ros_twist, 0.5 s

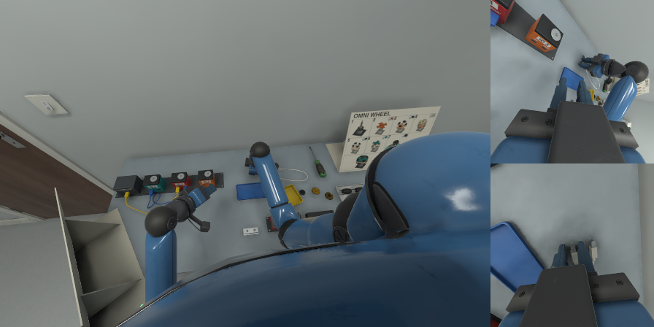R 512 -230 819, 22 1 -98, 87 -46 19, 23. L 400 -4 984, 49 -59 -64, -5 -76 65, 23. Base. Head -22 56. Camera 96 -26 1580, 51 -20 -83, -37 -93 0

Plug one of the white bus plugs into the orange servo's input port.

right_twist: {linear: {x: 0.001, y: -0.002, z: -0.003}, angular: {x: 0.00, y: 0.00, z: 0.00}}
right_gripper: {position: 0.000}
left_twist: {linear: {x: 0.000, y: 0.000, z: 0.000}, angular: {x: 0.00, y: 0.00, z: 0.00}}
left_gripper: {position: 0.023}
cmd_vel: {linear: {x: 0.000, y: 0.000}, angular: {z: 0.000}}
head: {pan: 0.00, tilt: 0.00}
